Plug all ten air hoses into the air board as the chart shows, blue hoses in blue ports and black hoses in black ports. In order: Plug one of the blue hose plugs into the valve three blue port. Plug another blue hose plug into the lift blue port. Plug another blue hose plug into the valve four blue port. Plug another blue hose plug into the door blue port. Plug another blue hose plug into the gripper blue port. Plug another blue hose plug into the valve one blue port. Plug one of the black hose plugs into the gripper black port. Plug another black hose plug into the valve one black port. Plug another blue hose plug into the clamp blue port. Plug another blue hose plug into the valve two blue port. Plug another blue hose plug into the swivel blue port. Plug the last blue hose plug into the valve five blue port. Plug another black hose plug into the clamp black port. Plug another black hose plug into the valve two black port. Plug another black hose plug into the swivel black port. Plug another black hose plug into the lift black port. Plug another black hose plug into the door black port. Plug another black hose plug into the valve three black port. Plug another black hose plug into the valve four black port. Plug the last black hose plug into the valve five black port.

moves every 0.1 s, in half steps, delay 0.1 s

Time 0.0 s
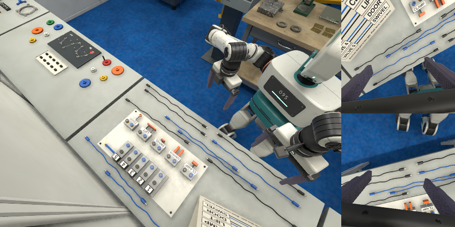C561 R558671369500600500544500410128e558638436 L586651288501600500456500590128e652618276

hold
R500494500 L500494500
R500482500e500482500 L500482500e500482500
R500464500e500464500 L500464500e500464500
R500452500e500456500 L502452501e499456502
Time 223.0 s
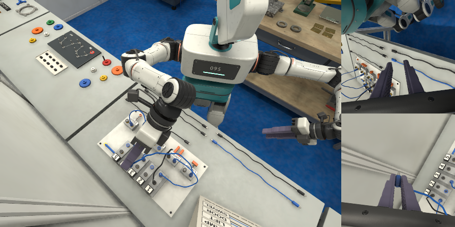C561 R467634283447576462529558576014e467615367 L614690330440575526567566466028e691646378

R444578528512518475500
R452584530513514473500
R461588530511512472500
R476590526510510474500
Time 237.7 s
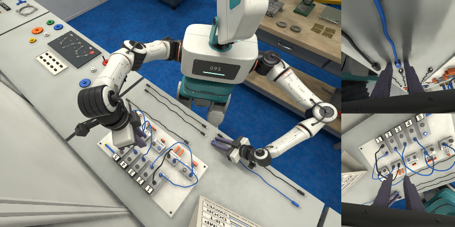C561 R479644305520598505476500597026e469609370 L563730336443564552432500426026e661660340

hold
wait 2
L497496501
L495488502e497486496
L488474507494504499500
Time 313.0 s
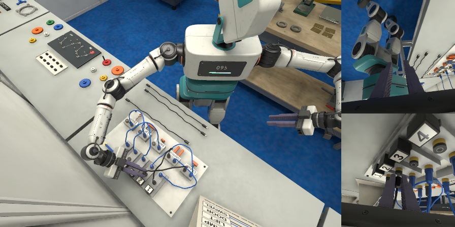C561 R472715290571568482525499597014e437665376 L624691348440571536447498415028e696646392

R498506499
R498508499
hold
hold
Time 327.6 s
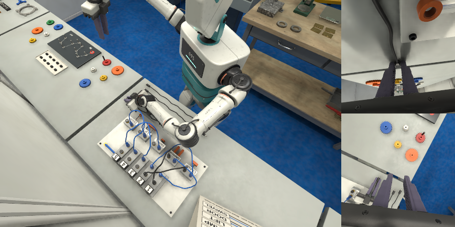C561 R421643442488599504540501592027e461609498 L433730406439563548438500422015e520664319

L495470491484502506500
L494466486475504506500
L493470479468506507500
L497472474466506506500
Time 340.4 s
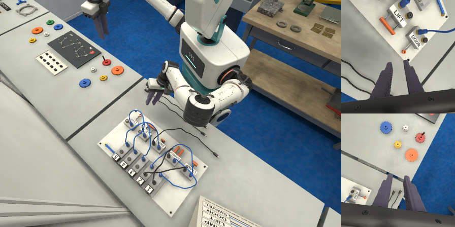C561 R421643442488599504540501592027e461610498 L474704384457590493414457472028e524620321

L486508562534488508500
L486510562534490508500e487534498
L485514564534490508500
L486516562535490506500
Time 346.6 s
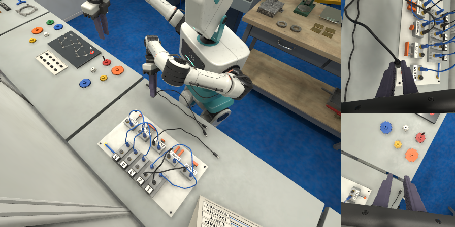C561 R421642442488599504539501592027e461609498 L481697387500581441459446426015e507619361

L499528462483524485500
L490528457485528486500e500504500
L485528453489530486500
L479524452492532485500
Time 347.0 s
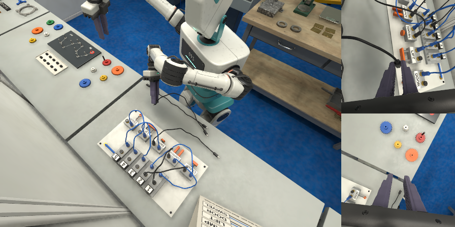C561 R421643442488599504540501592027e461610498 L481703379498574432442444441015e506621362

L477522456494532484500
L475516459497530483500
L474512463498530481500
L477508464499530479500
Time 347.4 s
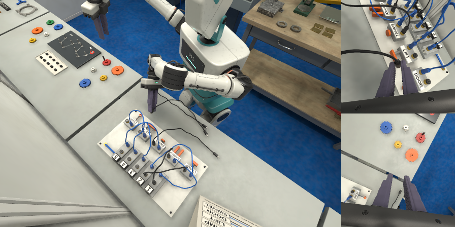C561 R421643442488599504539501592027e461610498 L476708368490571430422451462015e507622354

L479506465500528478500
L476502466500528478500
L474500467498528477500
L475502468499528475500
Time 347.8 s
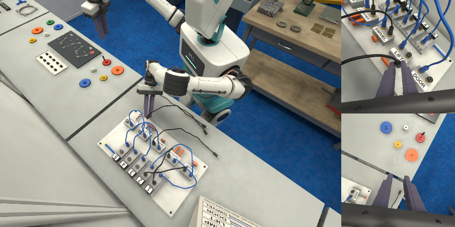C561 R421643442488599504539501592027e461610498 L471709361487573432409464479015e508622349

L477504469501528476500
L480504468500528478500
L480504468500528478500
L480504468500528478500
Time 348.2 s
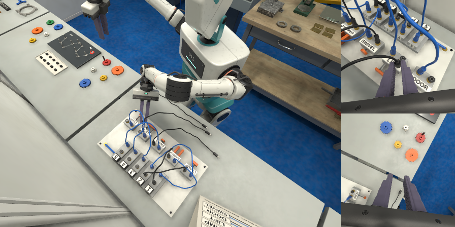C561 R421643442488599504539501592027e461610498 L466710354486575435402481499015e510622343

L481504471499526479500
L483508476499520484500
L486512482499514488500
L494510490499508493500
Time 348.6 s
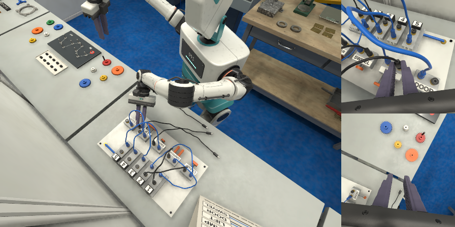C561 R421643442488599504539501592027e461610498 L462711348486577437402497518015e512623338

L496506498
hold
hold
hold
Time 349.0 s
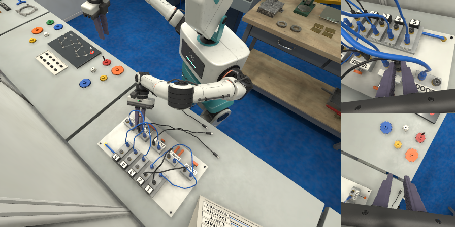C561 R421643442488599504540501592027e461610498 L461713347486577438402500522015e511624338

L502502501
L502506501
L503508499
L502508501
L502506501
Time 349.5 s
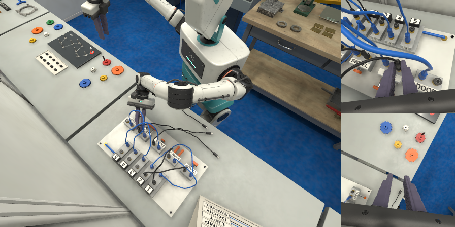C561 R421643442488599504539501592027e461610498 L461714347486577438402500522015e511624338

L500506500
L500506500
L498506499
L498504499
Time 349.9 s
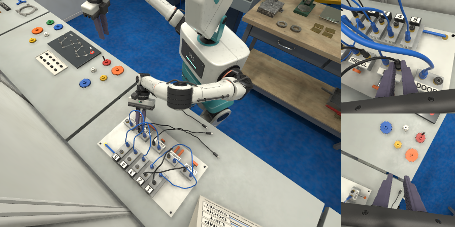C561 R421643442488599504539501592027e461610498 L461715347486577438402500522015e511625338

L498506499501500498500
L499506502
L499506502
L501506503
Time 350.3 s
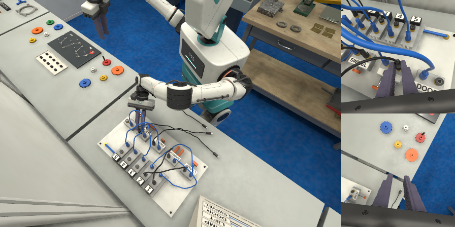C561 R421643442488599504539501592027e461610498 L461716346487577437402501521015e510626338

L501506503
hold
L501506503
hold
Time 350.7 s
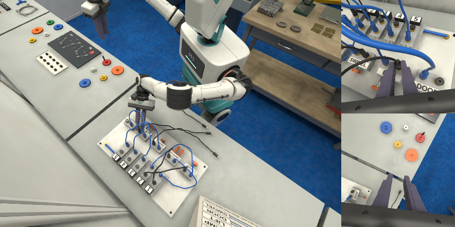C561 R421643442488599504539501592027e461610498 L461716346487577437402501521015e510626338

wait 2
L501506503
L501508503
L501510503
L501512503
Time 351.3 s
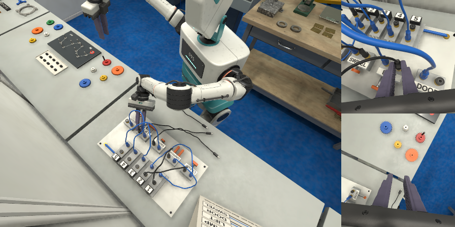C561 R421643442488599504540501592027e461610498 L461717346487576437402500521015e510626339

L503512504
L503514504
L503516504
L501518503
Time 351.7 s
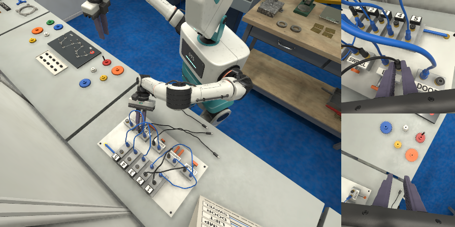C561 R421643442488599504539501592027e461610498 L461717346486576436402500521015e510627339

L501520503
L503518504
L503516504
L503518504
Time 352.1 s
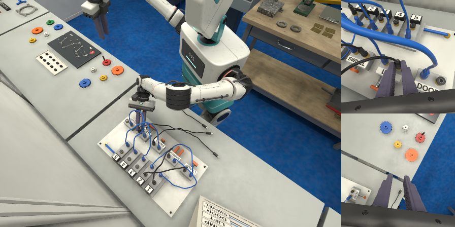C561 R421642443488599504539501592027e461610498 L461718346486576436402500521015e509627339

L503522504
hold
L503524504
hold
hold
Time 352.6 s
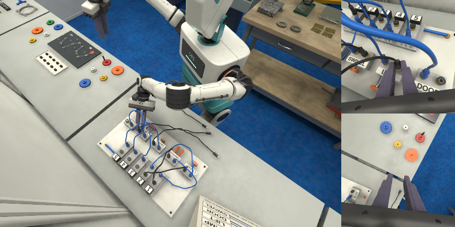C561 R421642443488599504539501592027e461610498 L461718346486575436402500521015e509628339

L503514504
L503506504
L503500504
L501496503
L501494503
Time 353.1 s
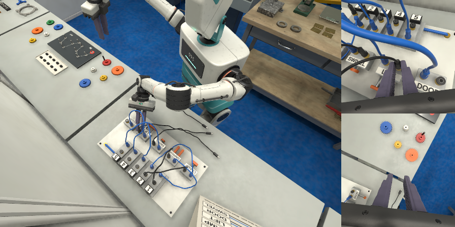C561 R421643442488599505540500592027e461610498 L461718346486577437402500521015e510627338

hold
hold
L500500500
hold
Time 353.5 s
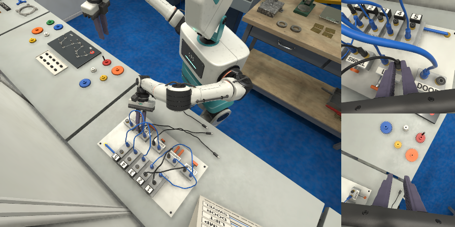C561 R421642442488599504539501592027e461610498 L461718346487577438402501521015e510627338

hold
hold
L502500501500500500515
L502500501500500500513
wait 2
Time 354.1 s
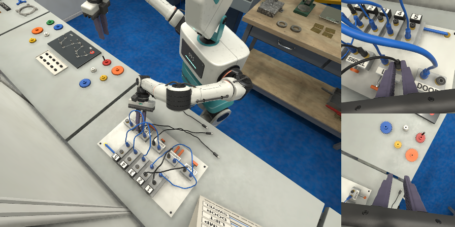C561 R421643442488599504539500592027e461610498 L461718346487577438402500522015e510627338

hold
L498500499
hold
L500500500
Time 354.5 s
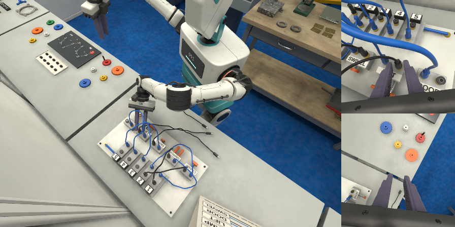C561 R421643442488599504539501592027e461610498 L461718346487577438402500521028e510627338

hold
hold
L501492507
L504482515
L507474528
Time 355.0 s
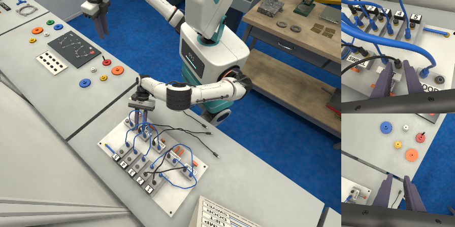C561 R421643442488599504540500592027e461610498 L461717348487577438402500521028e510627338

L507468537
L506468543505498504500
L508472544509496509500
L506480543515494514500
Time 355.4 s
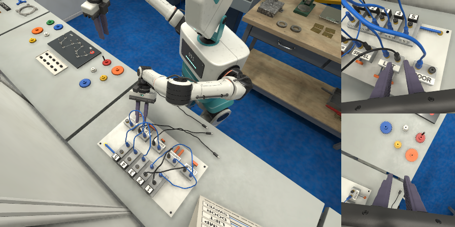C561 R421643442488599504540501592027e461610498 L463710356485578439402498521028e510623341

L503490544522492519500
L502496546525492521500
L502496546528490520500
L503496548529490518500
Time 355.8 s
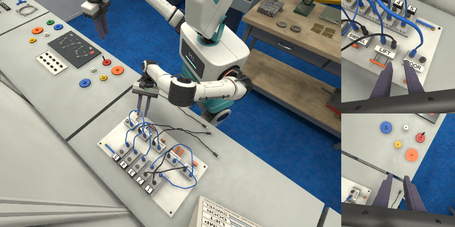C561 R421643442488599504539501592027e461610498 L464708366477585452403480513028e512621339

L503498553529490518500
L502498555529488518500
L500498555530488517500
L499500557531488515500
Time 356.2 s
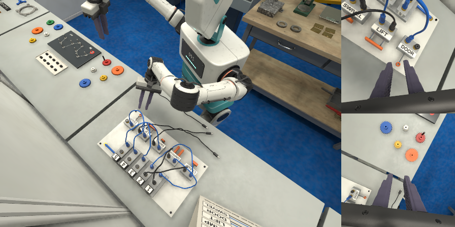C561 R421643442488599504539501592027e461610498 L464707379466590471407464496028e515621334

L499500557531488515500
L499500557531488513500
L498498559531490513500e503510490
L500502560532490511500
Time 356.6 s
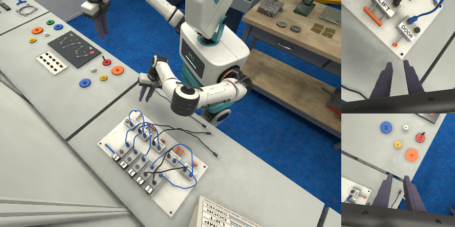C561 R421643442488599504540501592027e461610498 L464707390460591487411458481028e515623332

L499504562533488509500
L500506560533488509500
L502506561534490508500
L502508561534490508500
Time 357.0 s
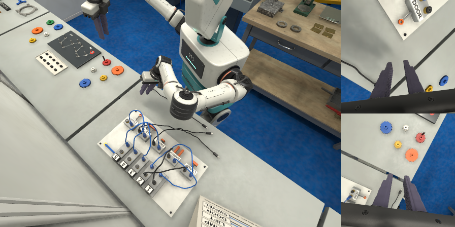C561 R421643442488599504539501592027e461610498 L464708404453588505417458462028e514628331

L503510559535490506500
L501514558534490503500
L500514555534490503500
L502514552534492503500e495550491
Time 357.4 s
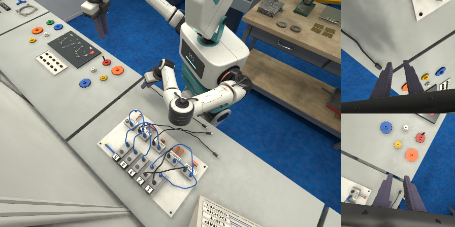C561 R421643442488599504539501592027e461610498 L464710417449583524423468446028e512637329

L503516548535492501500
L504518546536492500500
L505522545536492500500
L505524540534494499500
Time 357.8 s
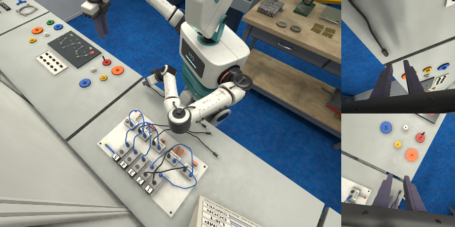C561 R421643442488599504540501592027e461610498 L465715429446572543427486433028e512654327

L506528534530494499500
L505530522522496500500e514560494
L506528516514498498500
L502520510507498499500
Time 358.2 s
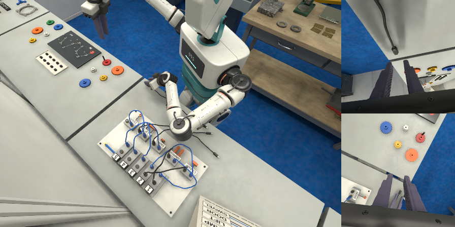C561 R421643442488599504539501592027e461610498 L466720434445565553429498429028e514665326

L500514504
hold
L500504500
hold
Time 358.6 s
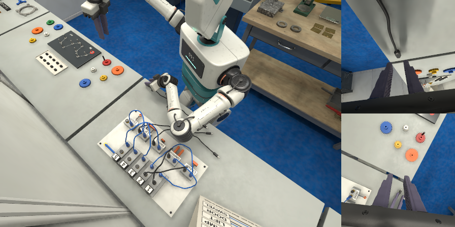C561 R421643442488599504539501592027e461610498 L466723436445564554430499429028e515670326

hold
L498502499
L496508500
L495516502
L496520505501498498500
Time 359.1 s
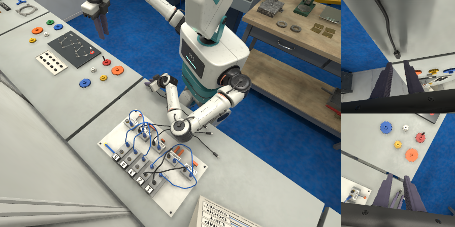C561 R421643442488599504539501592027e461610498 L466724435445564554430499429028e515670326

L496522505
L496520503
L499516502
L498514499
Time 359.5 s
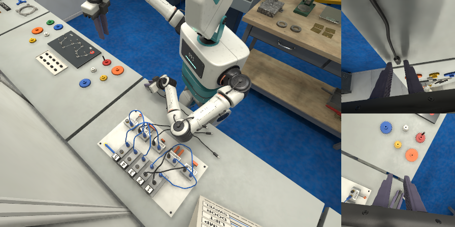C561 R421643442488599504540501592027e461610498 L465728436445564553430500428028e515674327

L498510499
L498506499
L500504500
hold
